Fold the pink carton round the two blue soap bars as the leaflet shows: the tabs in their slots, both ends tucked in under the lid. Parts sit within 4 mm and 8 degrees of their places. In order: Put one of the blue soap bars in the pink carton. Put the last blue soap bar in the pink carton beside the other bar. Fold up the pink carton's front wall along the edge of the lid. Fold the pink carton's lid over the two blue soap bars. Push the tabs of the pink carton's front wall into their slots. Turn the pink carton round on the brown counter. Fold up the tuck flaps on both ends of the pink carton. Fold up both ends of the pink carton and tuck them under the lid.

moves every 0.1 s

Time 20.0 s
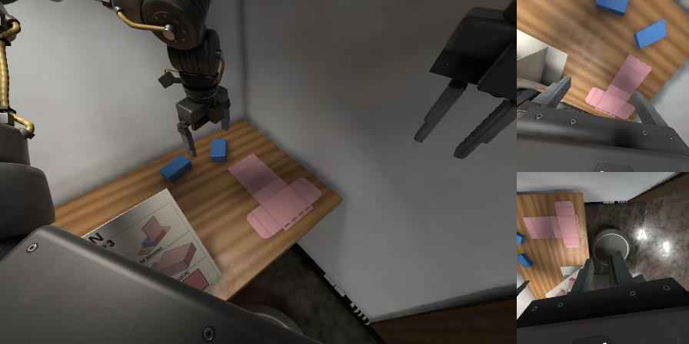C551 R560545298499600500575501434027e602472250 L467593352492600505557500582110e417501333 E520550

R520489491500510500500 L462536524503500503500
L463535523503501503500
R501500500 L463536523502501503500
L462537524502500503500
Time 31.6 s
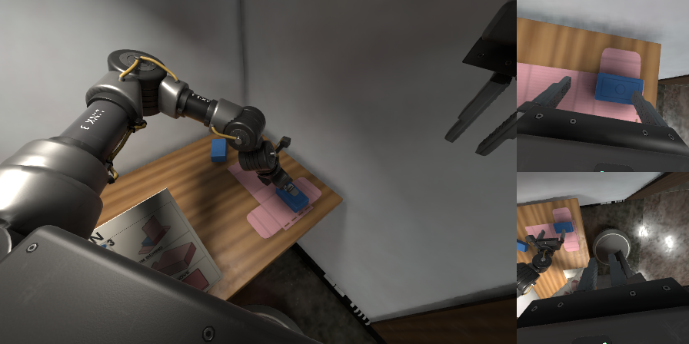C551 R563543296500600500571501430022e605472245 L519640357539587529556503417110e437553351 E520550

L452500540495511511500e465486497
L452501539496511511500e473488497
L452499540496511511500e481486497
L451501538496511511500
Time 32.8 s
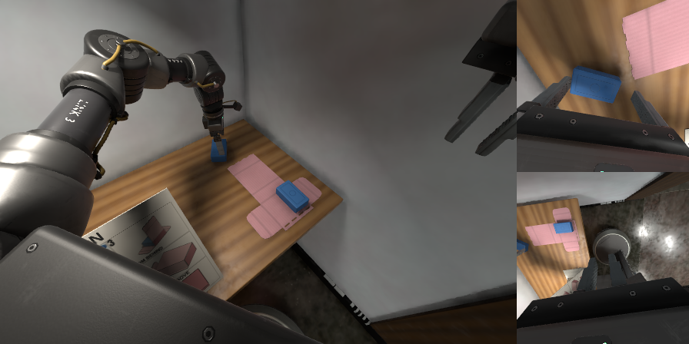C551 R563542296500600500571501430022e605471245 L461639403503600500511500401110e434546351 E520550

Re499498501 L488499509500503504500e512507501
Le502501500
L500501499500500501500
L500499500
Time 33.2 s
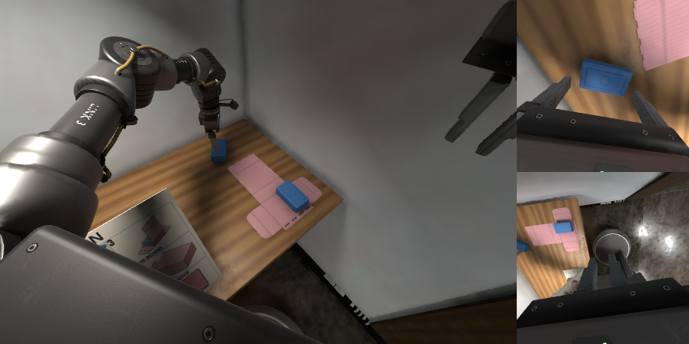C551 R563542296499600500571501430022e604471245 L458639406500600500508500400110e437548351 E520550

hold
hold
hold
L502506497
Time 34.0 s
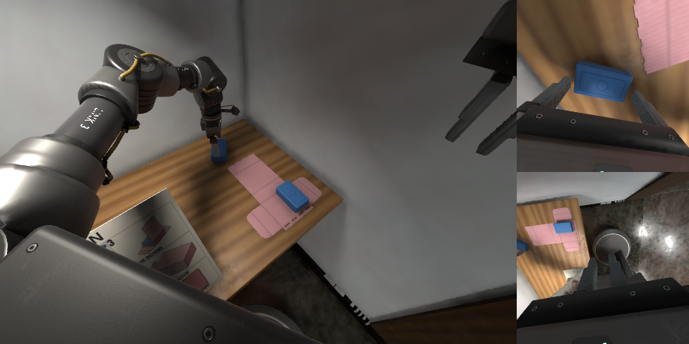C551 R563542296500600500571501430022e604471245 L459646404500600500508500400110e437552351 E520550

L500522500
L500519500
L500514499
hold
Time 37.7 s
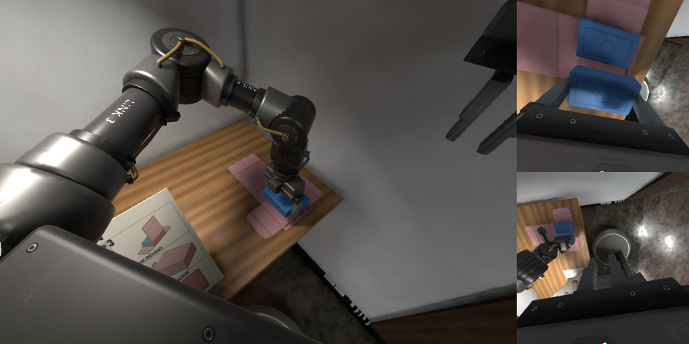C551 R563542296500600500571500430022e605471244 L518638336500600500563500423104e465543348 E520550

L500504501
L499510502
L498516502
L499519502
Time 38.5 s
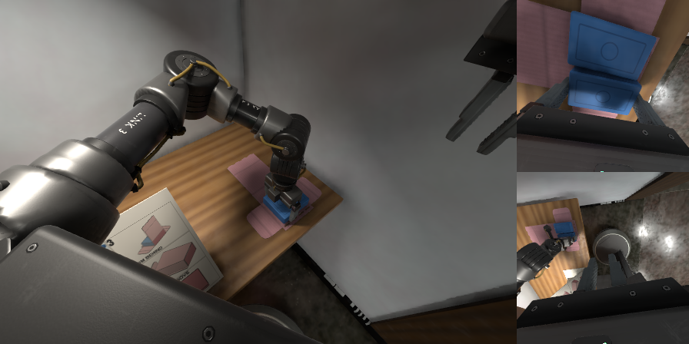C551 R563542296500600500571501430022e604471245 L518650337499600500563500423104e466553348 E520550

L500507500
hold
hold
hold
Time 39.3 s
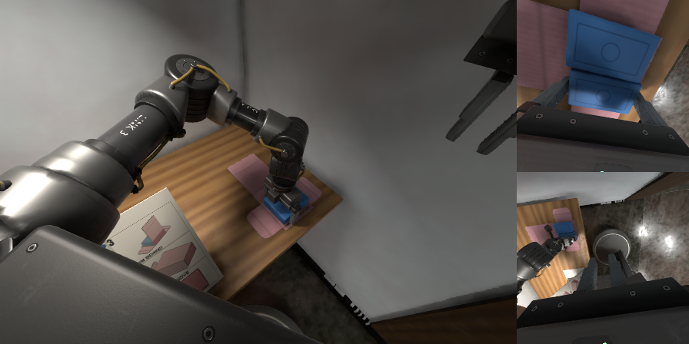C551 R563542296500600500571501430022e604471245 L518653337500600500563500423110e465553348 E520550

L500470501
L502475501
L511485509
L522493519500501501500
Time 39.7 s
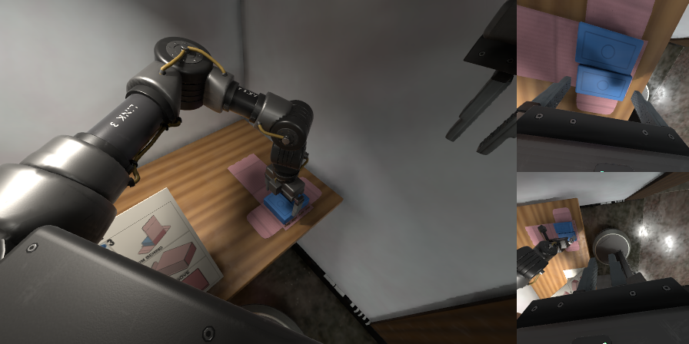C551 R563542296500600500571501430022e604471245 L518642338501600500563500423110e465547348 E520550

L528497526e526495492
L528497526500502500500
L519497518
hold
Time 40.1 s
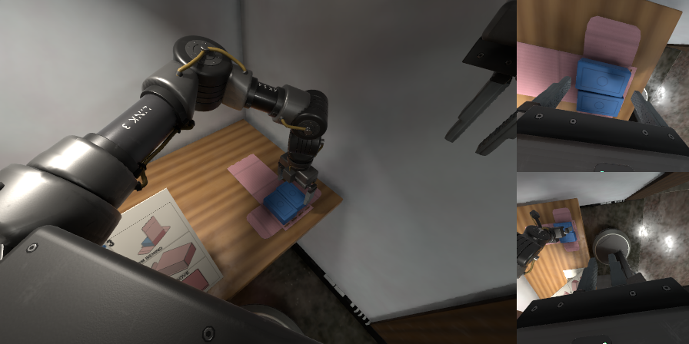C551 R563543296500600500571501430022e604471245 L528641347500600500562500421110e474546345 E520550

hold
hold
hold
L500510501
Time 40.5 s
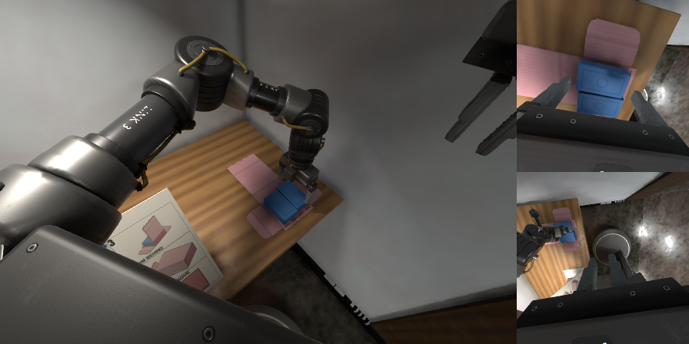C551 R563543296500600500571501430022e605472245 L529641348500600500562500421110e474546345 E520550

L500519501
L499526501
L500525501
L500521500
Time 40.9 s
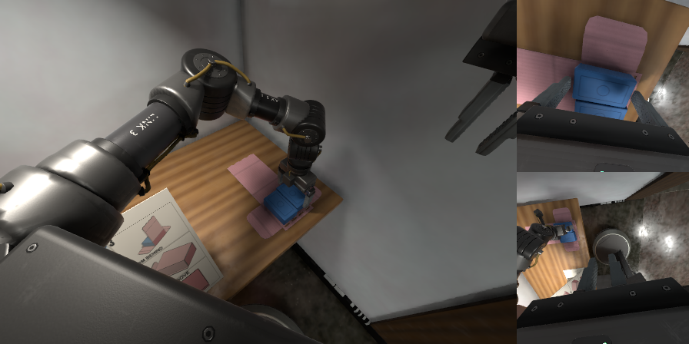C551 R563543296500600500571501430022e605471245 L529648348500600500562500421110e475552345 E520550

L500514500
L500507500
hold
hold
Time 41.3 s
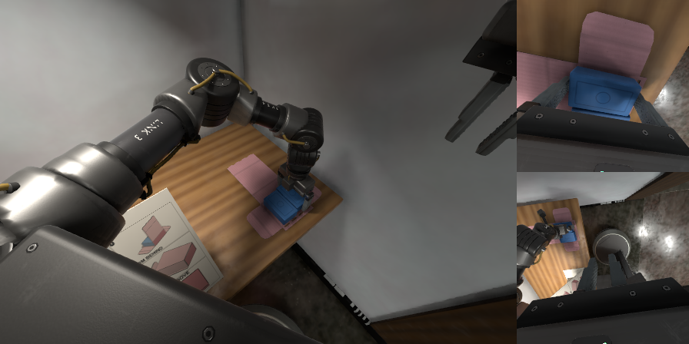C551 R563543296500600500571501430022e605472245 L529653348500600500562500421110e476555345 E520550

L500499500500500500480
hold
L500500500
hold
hold
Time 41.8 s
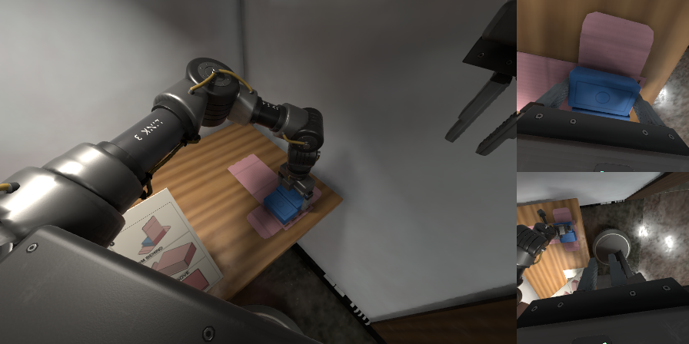C551 R563543296500600500571501430022e605471245 L529653348500600500562500421104e476554345 E520550

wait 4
L500499500
L500498500
L501498498500499500500
L502498497500498500500
L502500497500498500500
L501501498500499500514
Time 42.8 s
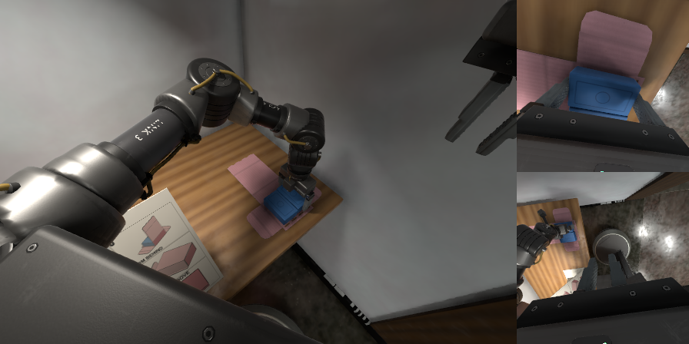C551 R563543296500600500571501430022e605471245 L530653347500600500563500423104e476555345 E520550

hold
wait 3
L500500500
L500498500
L500487500
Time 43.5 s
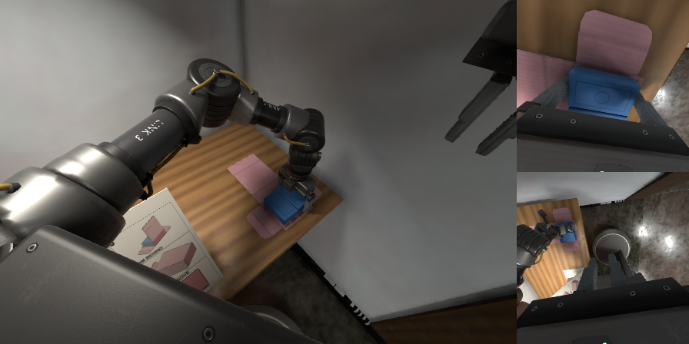C551 R563543296500600500571501430022e605472245 L530653347500600500563500423110e476555345 E520550

L500474501
L500467501
L497470502
L483482514
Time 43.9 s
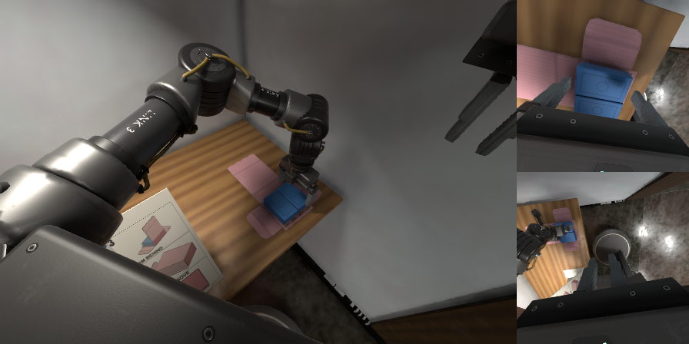C551 R563543296500600500571501430022e605472245 L530642348500600500563500423110e474547345 E520550

L467493529
L457501539
L455502540e463495509
L455502538e466495507
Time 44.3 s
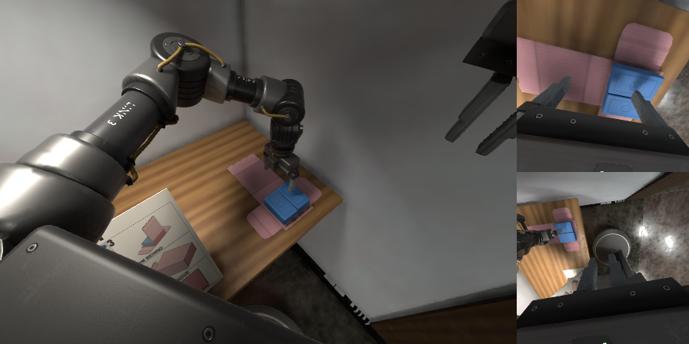C551 R563543296499600500571501430022e605472245 L517641359500600500563500423110e461545349 E520550

L455501537
L455501537
L454502536
L454501538
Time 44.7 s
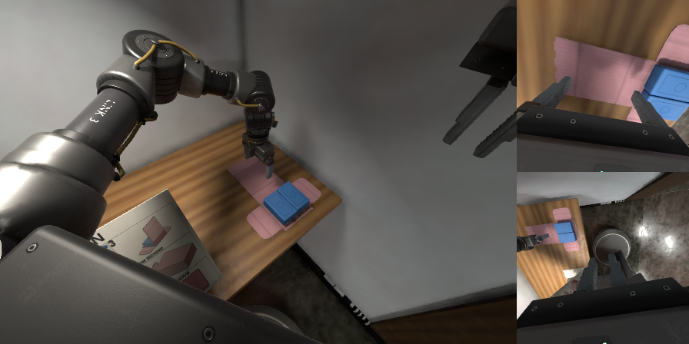C551 R563544296500600500571501430022e605472245 L500642373500600500563500423110e448545351 E520550

L456502536
L472501524
L488500510
hold
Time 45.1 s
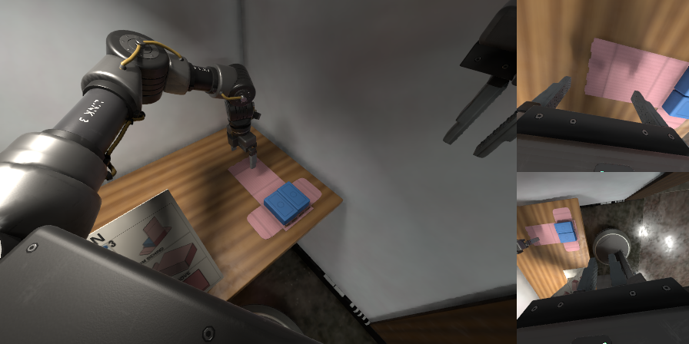C551 R563543296500600500571501430022e605472245 L486643385500600500563499423110e442545351 E520550

hold
hold
hold
L501517493498500499500
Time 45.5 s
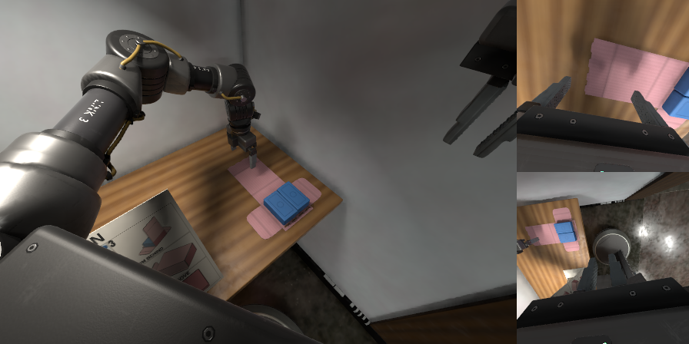C551 R563543296500600500571501430022e605472245 L485643385500600500563500423110e442545351 E520550

L503533487496500497500
L503538488
L502528494
L502517497500500499500
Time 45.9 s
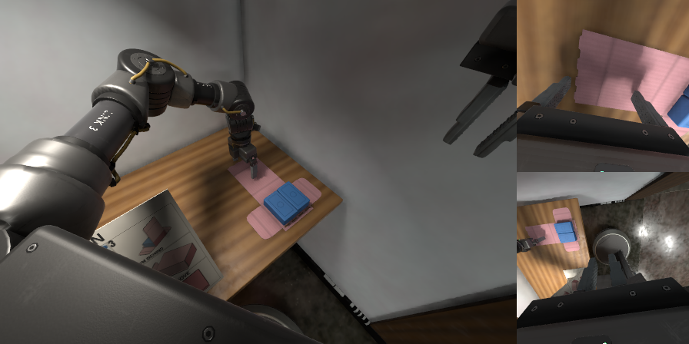C551 R563543296500600500571501430022e605472245 L486655381503600496563495423110e442554351 E520550

L501508498
L501502499
hold
hold
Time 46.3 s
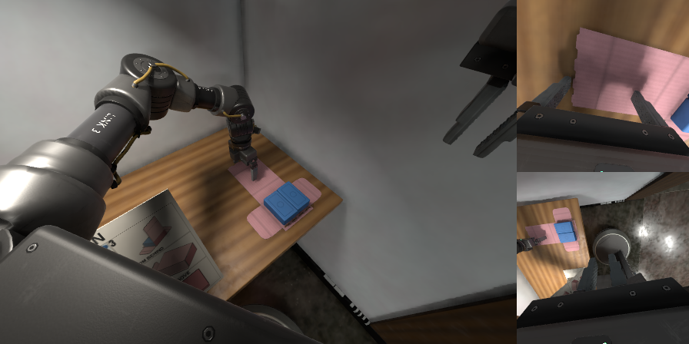C551 R563543296500600500571501430022e605472246 L487657381503600497563496423110e442555352 E520550

hold
hold
L504501496
L506500493
L506497494
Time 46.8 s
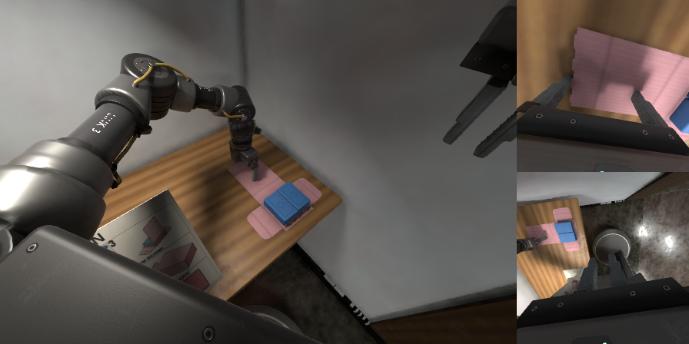C551 R563543296500600500571501430022e605472245 L488657380503600497563496423110e443555351 E520550

L504493496
L502487498
L501481497
L503473495501500502500
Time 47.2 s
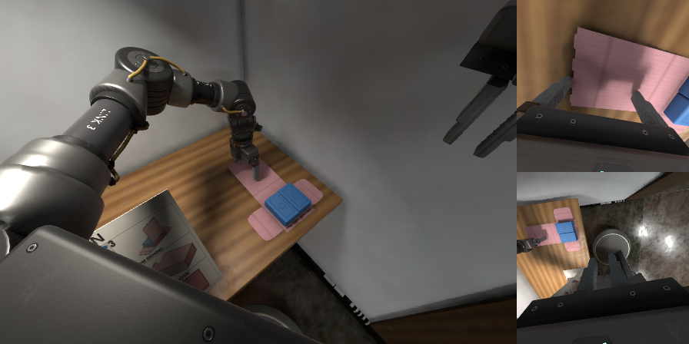C551 R563543296500600500571501430022e605472245 L488651379503600497563495423110e442552351 E520550

L506465493503500503500
L509462491504500503500e504469498
L509462490504500503500e504469497
L510463488503500503500e506473497
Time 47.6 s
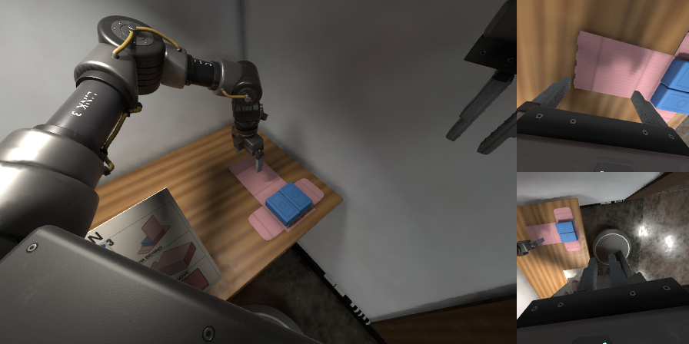C551 R563542296499600500571501430022e604471245 L491635375499600502563502423110e442540351 E520550

L509467488502500502500
L500490499499500500500
L488514512496500498500
L484531519495500496500
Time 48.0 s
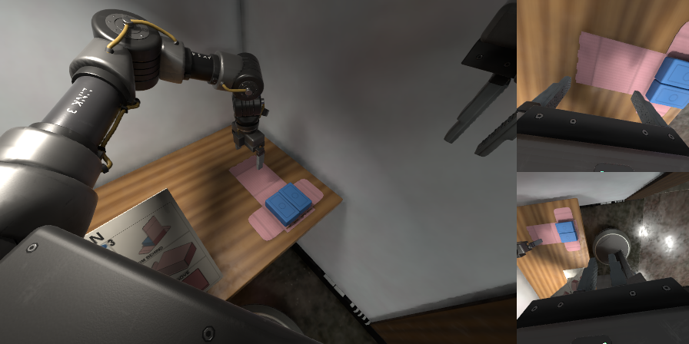C551 R563543296499600500571501430022e605472245 L490634377499600500564501423110e442538351 E520550

L486538516495500496500
L491539510496500496500
L496536506496500497500
L499532503498500498500
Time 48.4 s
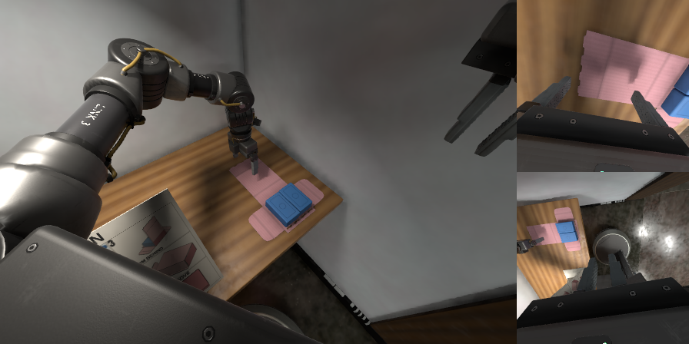C551 R563543296500600500571501430022e605472245 L487649380504600494563493423110e441549351 E520550

L501527500
L504517496
L506507493
L505501493
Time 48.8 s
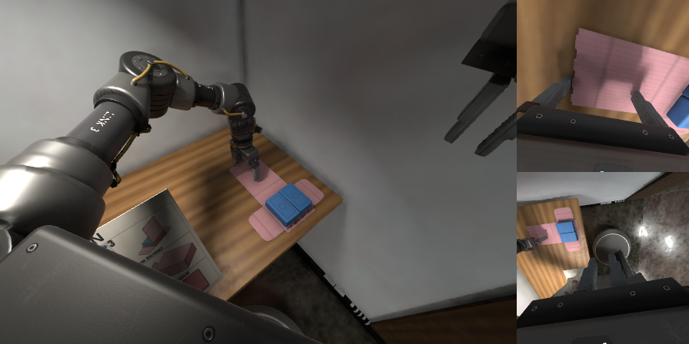C551 R563543296500600500571501430022e605472245 L489655379505600494563492423110e443554351 E520550

hold
hold
hold
hold
L498500503501500501500
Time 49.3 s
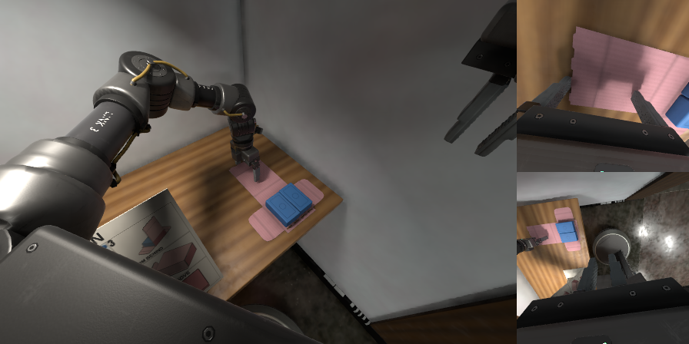C551 R563543296500600500571501430022e605472245 L489655378505600494563493423110e442554351 E520550

L496500505502500501500
L496502505
L498504502
L502504497
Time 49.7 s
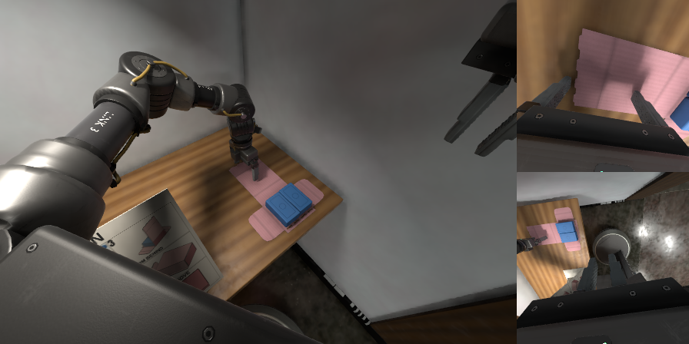C551 R563543296500600500571501430022e605472245 L488656380504600496563495423110e442554351 E520550

L504502494
hold
hold
L502501498499500500500
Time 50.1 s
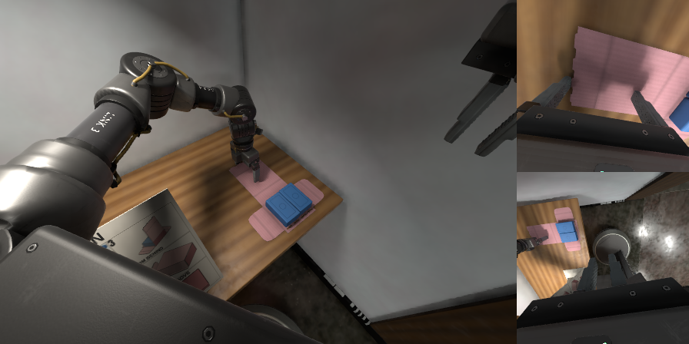C551 R563543296500600500571501430022e605472245 L489656379503600497563495423110e443555351 E520550

hold
hold
hold
L501499498
L502497498
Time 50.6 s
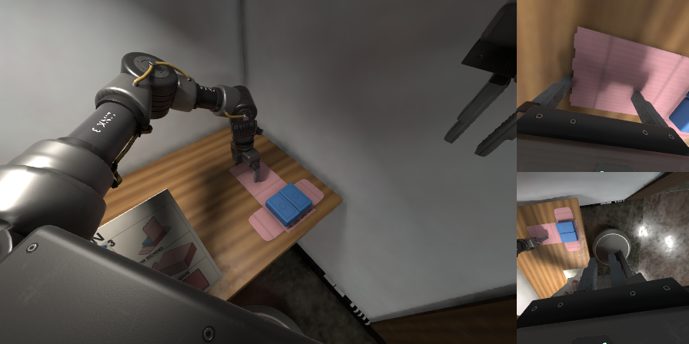C551 R563543296500600500571501430022e605472245 L489656378503600497564496423110e443555351 E520550

L502496499
L501494499
L501492499
L502488499
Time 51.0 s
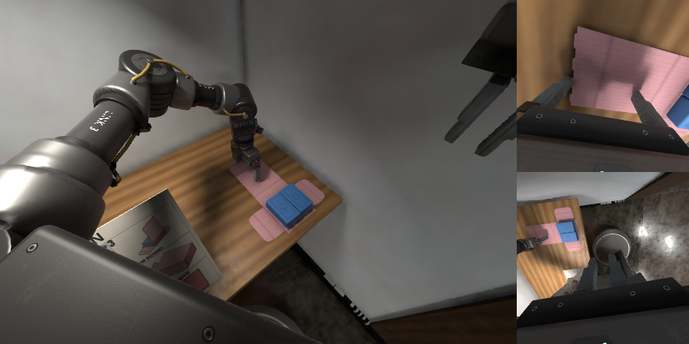C551 R563543296500600500571501430022e605472245 L489654378503600496563495423110e443553351 E520550

L503483498501500500500
L503479496502500501500
L505473494503500502500
L506470492503500503500
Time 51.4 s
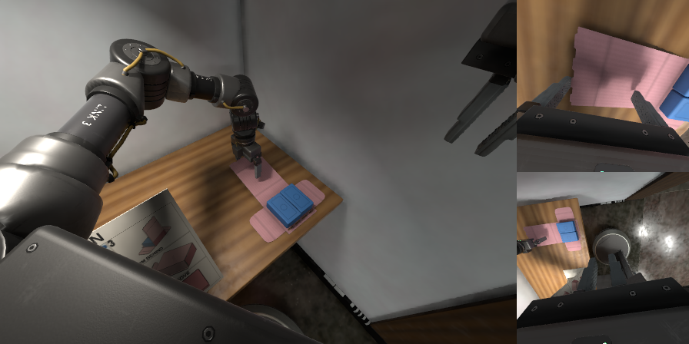C551 R563543296500600500571501430022e605472245 L490648377502600498564497423110e442548351 E520550

L508468491503500503500e505474498
L509468490502500502500
L510469488502500502500
L509471487502500502500
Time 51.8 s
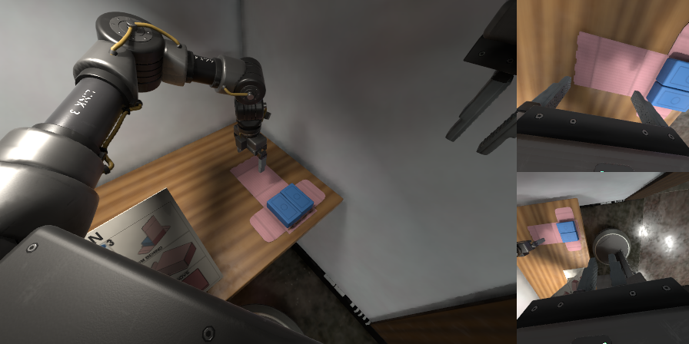C551 R563542296500600500571501430022e604471245 L493634374499600502564502423110e443538350 E520550

L511474485502500502500
L513475484502500502500
L515475482502500503500e515478495
L514477483502500502500e517474493
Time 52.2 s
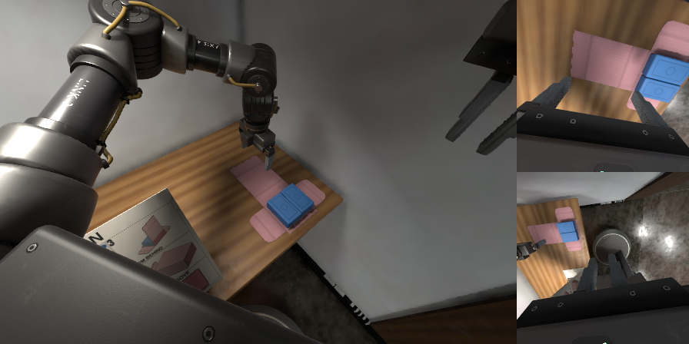C551 R563542296500600500571500430022e605471245 L498624368497600505564506423110e447530349 E520550

L509485489e512479494
hold
hold
hold
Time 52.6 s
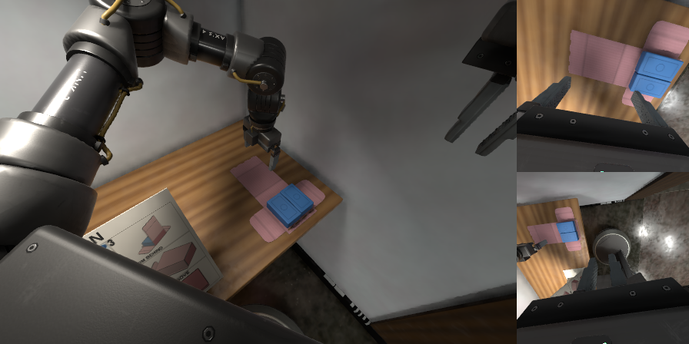C551 R563543296500600500571501430022e605472245 L501619364495600507564508423110e450525348 E520550

hold
hold
R487511514500502500500 L492510510498501499500
R473522530500503500500 L483522521496501497500
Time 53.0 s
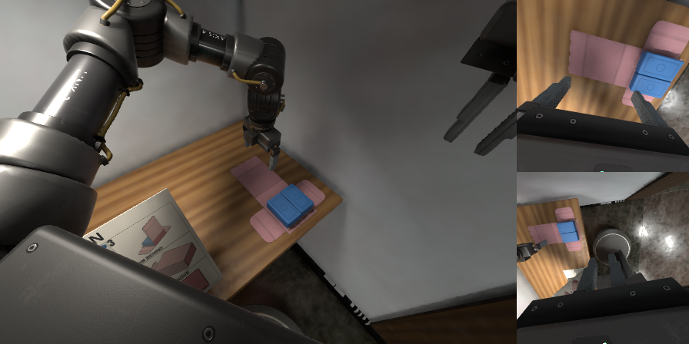C551 R563543296500600500571501430022e604472247 L501620364495600506563508423110e449526348 E520550

R462530543499504499500 L476534528494500495500
R460530546499503499500 L477538528494500495500
R463532542500504500500 L482541521495500496500
R468535537501504501500 L488544513
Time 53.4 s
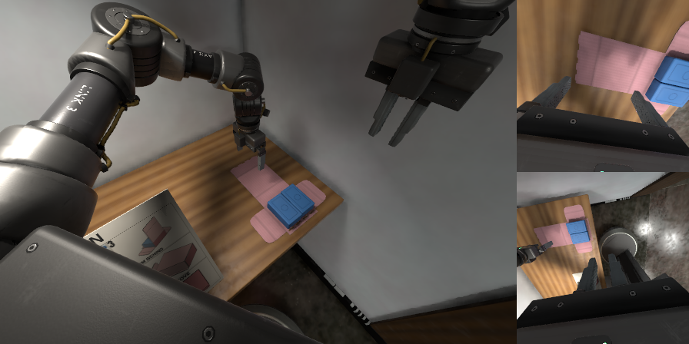C551 R548556313501600499567499426022e591477265 L492635374501600498563498422110e444537350 E520550

R473539533501504501500 L492546508499500498500
R475543531501504500500 L494545507499500498500
R476548528 L496531506
R478552523
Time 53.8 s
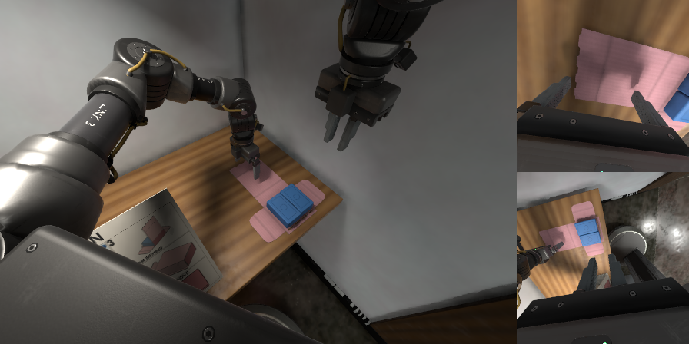C551 R537572326501600499563499423022e580488281 L489651378503600496563494423110e443549351 E520550

R484554517 L500501500
R489557512
R494558509 L501499499
R495560506
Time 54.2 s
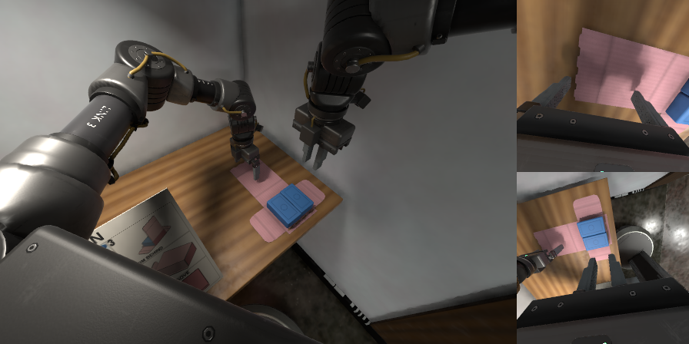C551 R531594332500600500563500423022e575502293 L489652378503600496563495423110e443550352 E520550

R497561504
R498561502
R498560502
R498559503
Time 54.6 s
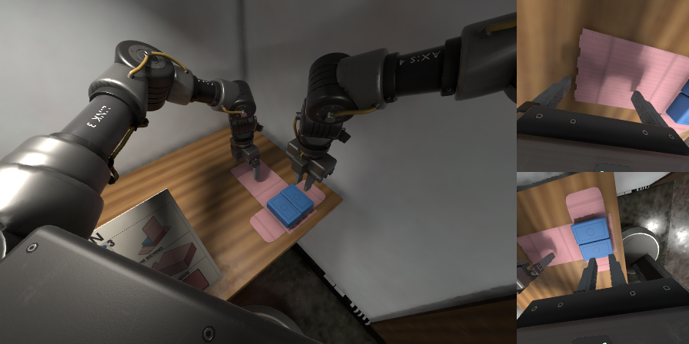C551 R530618333500600500563499423022e574518301 L489652378504600496563495423110e443550351 E520550

R498558503
R497556502
R498547501
R499536500e499533506
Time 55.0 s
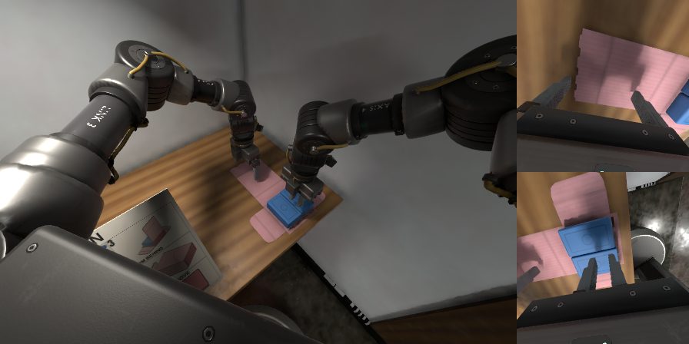C551 R529640334500600499563499423022e571534305 L489652378504600496563495423110e443550351 E520550

R501522500e503524503
R501514500e502515502
R502509500
R501507500
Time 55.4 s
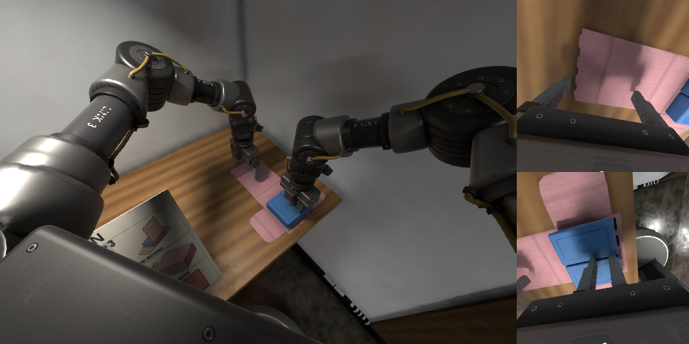C551 R529648334500600500563500422022e571542307 L489652378504600496563495423110e443550351 E520550

R501506500
hold
hold
hold
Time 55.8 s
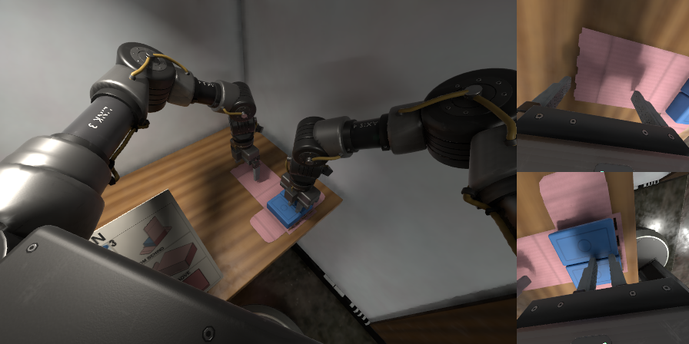C551 R529648335500600500563500422022e571542307 L489653378504600496563495423110e443550352 E520550

hold
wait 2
L501500502
hold
hold
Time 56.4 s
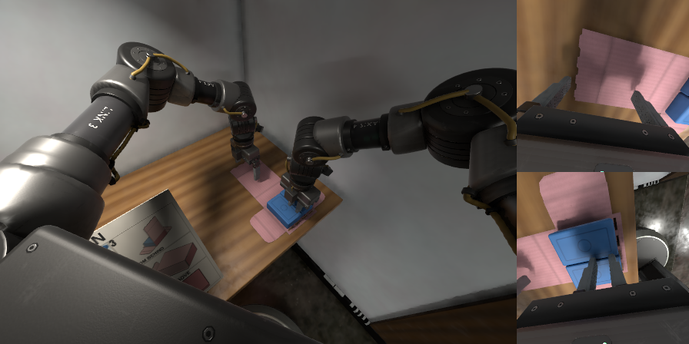C551 R529648335500600500563500422022e571542307 L489653379504600496563495423110e443550352 E520550

L500501501
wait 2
L500507502
L500512502
L501513501
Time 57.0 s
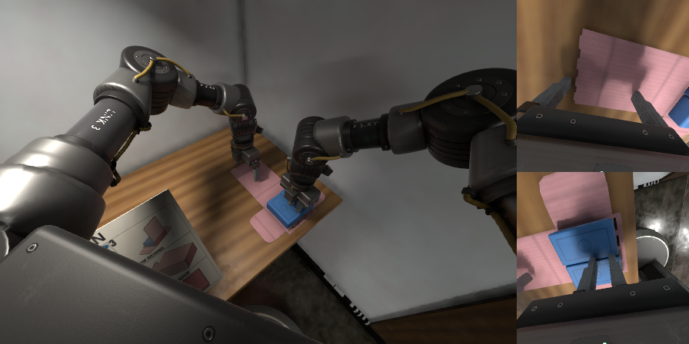C551 R529648335500600500563500422022e571542307 L489655379504600496563495423110e444552352 E520550

L501509500
L503505498
L504502496
L504502496499501500500
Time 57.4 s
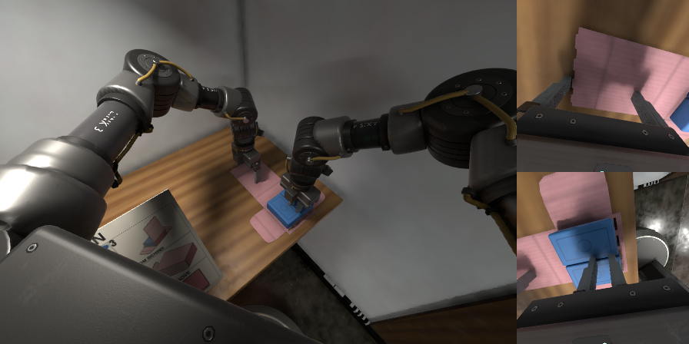C551 R529648335500600500563500422022e571542307 L490657378503600497563496423110e445553352 E520550

hold
hold
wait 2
L502502498
L503502498
